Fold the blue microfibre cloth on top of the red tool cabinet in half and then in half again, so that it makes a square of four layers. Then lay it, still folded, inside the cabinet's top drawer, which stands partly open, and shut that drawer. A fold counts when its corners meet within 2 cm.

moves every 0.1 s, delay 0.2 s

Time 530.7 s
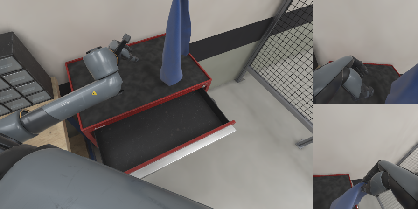C558 R519559389492597524529479593000t516538624i524550625m506550626r487548621e571514284 L475612374556571544562500421037t517480623i526427625m506426624r485427621e396597276

hold
hold
hold
hold
hold
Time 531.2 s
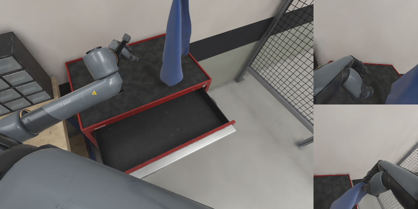C558 R519559389492597524529479593000t516538624i524550625m506550626r487548621e571514284 L475612374556571544562500421037t517480623i526427625m506426624r485427621e396597276

hold
hold
hold
hold
hold
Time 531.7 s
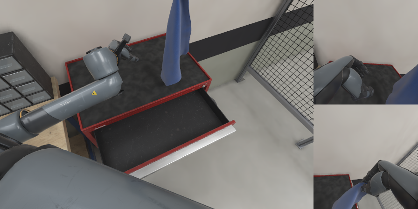C558 R519559389492597524529479593000t516538624i524550625m506550626r487548621e571514284 L475612374556571544562500421037t517480623i526427625m506426624r485427621e396597276

hold
hold
hold
hold
hold
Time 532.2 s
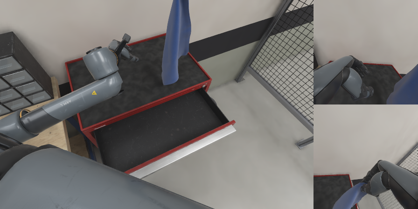C558 R519559389492597524529479593000t516538624i524550625m506550626r487548621e571514284 L475612374556571544562500421037t517480623i526427625m506426624r485427621e396597276

hold
hold
hold
hold
hold
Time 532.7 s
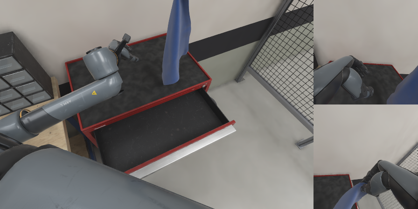C558 R519559389492597524529479593000t516538624i524550625m506550626r487548621e571514284 L475612374556571544562500421037t517480623i526427625m506426624r485427621e396597276

hold
hold
hold
hold
hold
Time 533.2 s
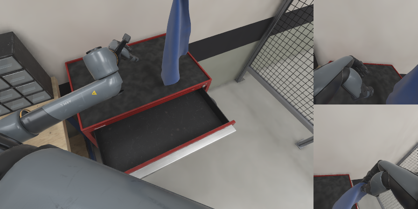C558 R519559389492597524529479593000t516538624i524550625m506550626r487548621e571514284 L475612374556571544562500421037t517480623i526427625m506426624r485427621e396597276

hold
hold
hold
hold
hold
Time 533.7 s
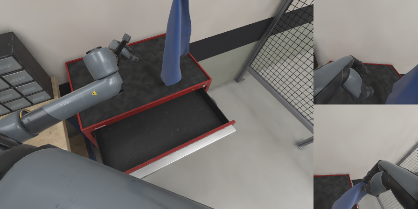C558 R519559389492597524529479593000t516538624i524550625m506550626r487548621e571514284 L475612374556571544562500421037t517480623i526427625m506426624r485427621e396597276

hold
hold
hold
hold
hold
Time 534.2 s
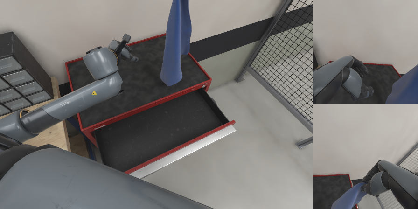C558 R519559389492597524529479593000t516538624i524550625m506550626r487548621e571514284 L475612374556571544562500421037t517480623i526427625m506426624r485427621e396597276

hold
hold
hold
hold
hold
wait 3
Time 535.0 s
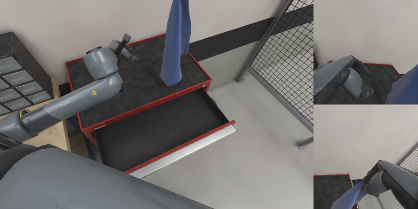C558 R519559389492597524529479593000t516538624i524550625m506550626r487548621e571514284 L475612374556571544562500421037t517480623i526427625m506426624r485427621e396597276

hold
hold
hold
hold
hold
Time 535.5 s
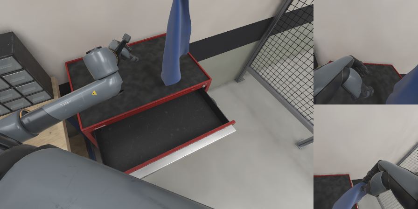C558 R519559389492597524529479593000t516538624i524550625m506550626r487548621e571514284 L475612374556571544562500421037t517480623i526427625m506426624r485427621e396597276

hold
hold
hold
hold
hold
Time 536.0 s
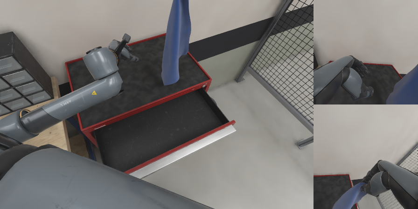C558 R519559389492597524529479593000t516538624i524550625m506550626r487548621e571514284 L475612374556571544562500421037t517480623i526427625m506426624r485427621e396597276

hold
hold
hold
hold
hold
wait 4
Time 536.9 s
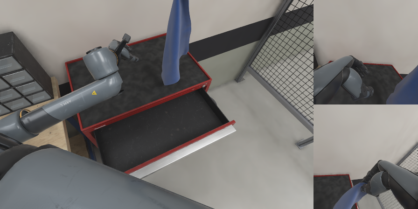C558 R519559389492597524529479593000t516538624i524550625m506550626r487548621e571514284 L475612374556571544562500421037t517480623i526427625m506426624r485427621e396597276

hold
hold
hold
hold
hold
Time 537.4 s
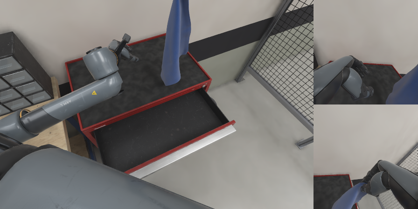C558 R519559389492597524529479593000t516538624i524550625m506550626r487548621e571514284 L475612374556571544562500421037t517480623i526427625m506426624r485427621e396597276

hold
hold
hold
hold
hold
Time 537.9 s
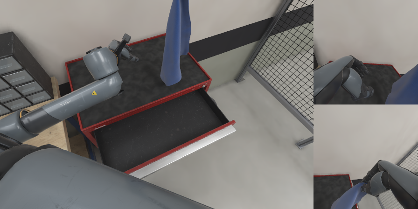C558 R519559389492597524529479593000t516538624i524550625m506550626r487548621e571514284 L475612374556571544562500421037t517480623i526427625m506426624r485427621e396597276

hold
hold
hold
hold
R501499498500505502500
R502499497500511504500
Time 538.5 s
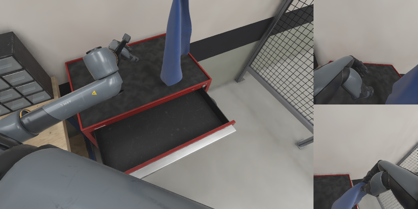C558 R519559389492597524529479593000t516538624i524550625m506550626r487548621e571514284 L475612374556571544562500421037t517480623i526427625m506426624r485427621e396597276

R502499496500513505500
R502500495500513505500
R502499495500514505500
R502499496500514505500
R502499496500513505500
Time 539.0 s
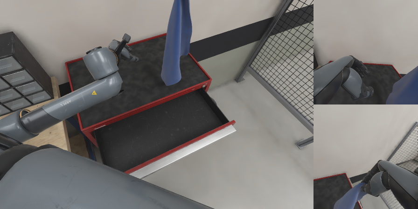C558 R520559388489596526549482586000t516538624i524550625m506550626r487548621e569512284 L475612374556571544562500421037t517480623i526427625m506426624r485427621e396597276

R502499496500513505500
R502499496500513505500
R502499496500514505500
R502499496500514506500
R502499495500513505500
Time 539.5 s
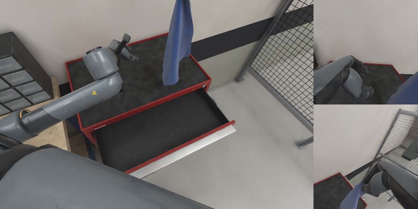C558 R521558386487595529570488570000t515538624i524550625m506550626r487548621e566511284 L475612374556571544562500421037t517480623i526427625m506426624r485427621e396597276

R502499495500513505500
R502499496500513505500
R502499496500513505500
R502499496499513505500
R502499496500513505500
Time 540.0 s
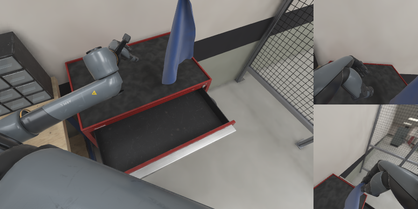C558 R522558384485593533586496550000t515539624i524550625m506551626r487548621e563510285 L475611374556571544562500421037t517480623i526427625m506426624r485427621e396597276

R502499496500513505500
R502499495500513506500
R502499495500513506500
R502500496500514505500
R502500496500514505500
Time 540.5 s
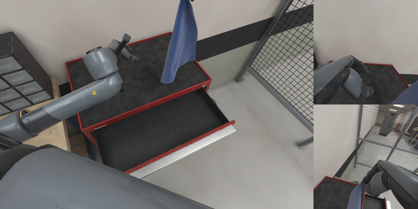C558 R523558382484592537596506528000t515539624i524550625m506551626r487548621e560511285 L475612374556571544562500421037t517480623i526427625m506426624r485427621e396597276

R502499496500513505500
R501499496500513505500
R502499496500513505500
R502499495500513505500
R502499495500513505500
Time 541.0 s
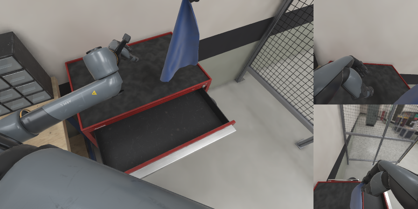C558 R524557380485590541599516502000t515539624i524549625m506551626r487548621e557513286 L475612374556571544562500421037t517480623i526427625m506426624r485427621e396597276

R502500496500513505500
R502500496500513506500
R501499496500513505500
R501499498500508503500
hold
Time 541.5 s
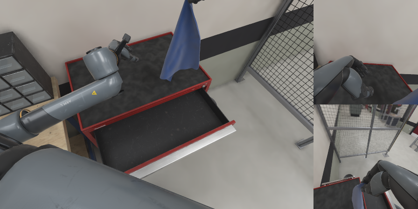C558 R525557377486588545594526478000t514539624i524549625m506551626r487548621e554515287 L475612374556571544562500421037t517480623i526427625m506426624r485427621e396597276

hold
hold
hold
hold
hold
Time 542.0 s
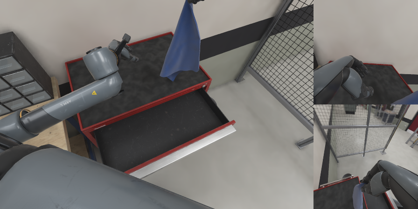C558 R525557377487588545593527474000t514539624i524549625m506551626r487548621e553515288 L475612374556571544562500421037t517480623i526427625m506426624r485427621e396597276

hold
hold
hold
hold
hold
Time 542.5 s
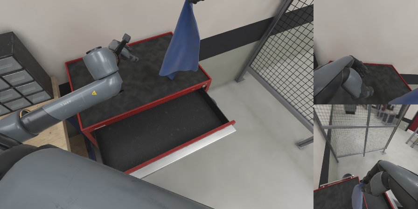C558 R525557377487588545593527474000t514539624i524549625m506551626r487548621e553515287 L475612374556571544562500421037t517480623i526427625m506426624r485427621e396597276

hold
hold
hold
hold
hold
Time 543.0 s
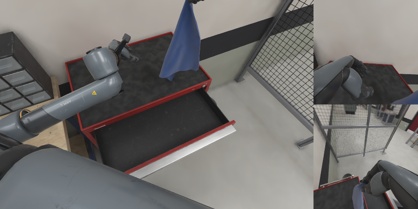C558 R525557377487588545593527474000t514539624i524549625m506551626r487548621e553515287 L475612374556571544562500421037t517480623i526427625m506426624r485427621e396597276

hold
hold
hold
hold
hold
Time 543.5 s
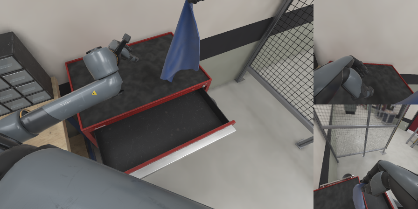C558 R525557377487588545593527474000t514539624i524549625m506551626r487548621e553515288 L475612374556571544562500421037t517480623i526427625m506426624r485427621e396597276

hold
hold
hold
hold
hold
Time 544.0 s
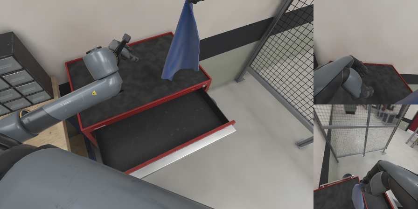C558 R525557377487588545593527474000t514539624i524549625m506551626r487548621e553515288 L475612374556571544562500421037t517480623i526427625m506426624r485427621e396597276

hold
hold
hold
hold
hold
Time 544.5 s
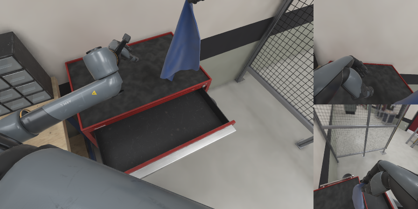C558 R525557377487588545593527474000t514539624i524549625m506551626r487548621e553515288 L475612374556571544562500421037t517480623i526427625m506426624r485427621e396597276

hold
hold
hold
hold
hold
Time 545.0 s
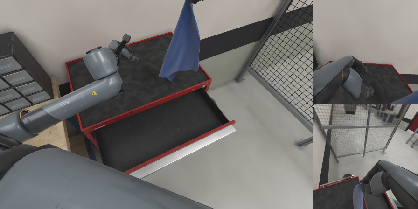C558 R525557377487588545593527474000t514539624i524549625m506551626r487548621e553515288 L475612374556571544562500421037t517480623i526427625m506426624r485427621e396597276

hold
hold
hold
hold
hold
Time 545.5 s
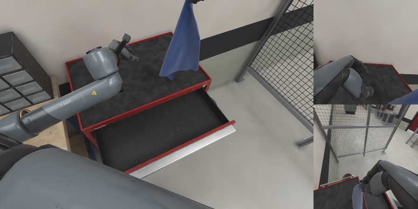C558 R525557377487588545593527474000t514539624i524549625m506551626r487548621e553515288 L475612374556571544562500421037t517480623i526427625m506426624r485427621e396597276

hold
hold
hold
hold
hold
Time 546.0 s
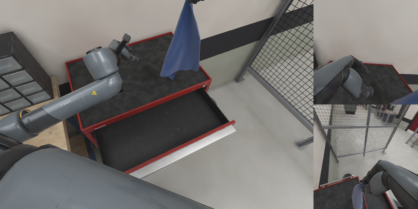C558 R525557377487588545593527474000t514539624i524549625m506551626r487548621e553515288 L475612374556571544562500421037t517480623i526427625m506426624r485427621e396597276

hold
hold
hold
hold
hold
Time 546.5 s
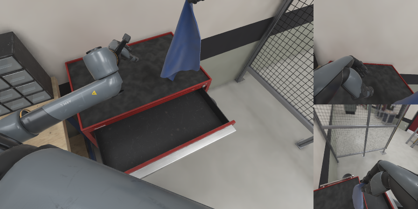C558 R525557377487588545593527474000t514539624i524549625m506551626r487548621e553515288 L475612374556571544562500421037t517480623i526427625m506426624r485427621e396597276

hold
hold
hold
hold
hold
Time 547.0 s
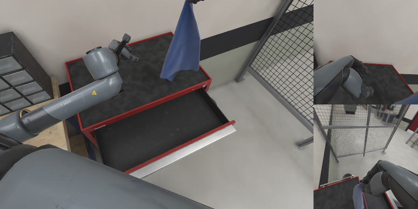C558 R525557377487588545593527474000t514539624i524549625m506551626r487548621e553515288 L475612374556571544562500421037t517480623i526427625m506426624r485427621e396597276

hold
hold
hold
hold
hold
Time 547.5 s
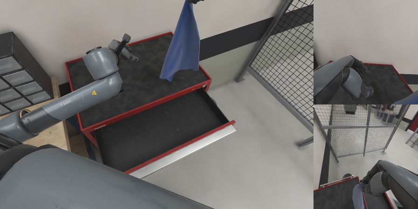C558 R525557377487588545593527474000t514539624i524549625m506551626r487548621e553515288 L475612374556571544562500421037t517480623i526427625m506426624r485427621e396597276

hold
hold
hold
hold
hold
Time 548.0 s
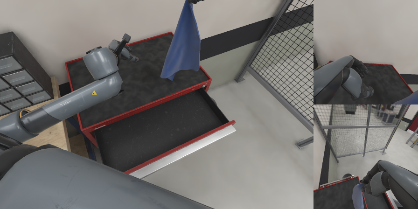C558 R525557377487588545593527474000t514539624i524549625m506551626r487548621e553515288 L475612374556571544562500421037t517480623i526427625m506426624r485427621e396597276

hold
hold
R499499499499494498500 L498501503500504500500
R498499498499488497500 L496502506500508500500
R498499498499485496500 L495502507500509500500
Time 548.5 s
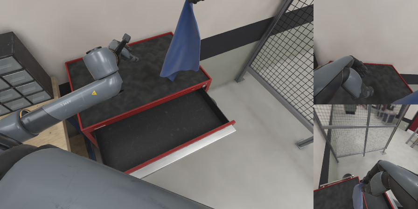C558 R525557377487588545593527475000t514539624i524549625m506551626r487548621e553515287 L475612374556571544561500421037t517480623i526427625m506426624r485427621e396597276

R498499499499485496500 L495501507500509499500
R498498499499485496500 L495502507500510499500
R498499499498486496500 L495502507500510500500
R498499499498486495500 L495502507500509500500
R498499499499485495500e506492495 L495503508500509500500e491482505
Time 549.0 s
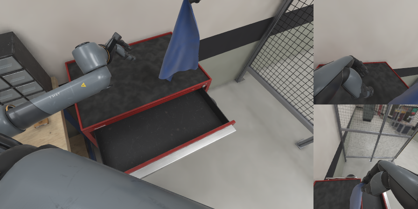C558 R524556377482590539598519501000t514539624i524549625m506551626r487548621e558512286 L472613378563570533546500411037t517480623i526427625m506426624r485427621e391591275

R498499499499485496500 L496503507500509500500e492481506
R497498498499486496500 L496502507500509500500e493482506
R498498498499486496500 L496502507500510499500e494482507
R498499499499485496500 L496502507500510499500
R498499499499485496500 L496501507500509500500
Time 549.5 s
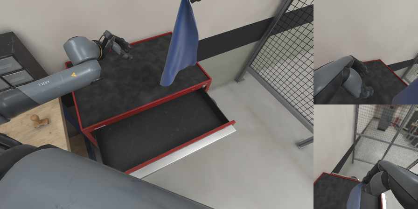C558 R522556376481593531596511528000t515539624i524549625m506551626r487548621e562509284 L470614382568570521530500404037t517480623i526427625m506426624r485427621e387582277

R498499499498485496500 L496502507500509500500
R498499499499485496500 L495502507500509500500
R498499499499486496500 L495502508500509500500
R497499499499486496500 L496502508500509500500
R497499499499485496500 L496502508500510500500
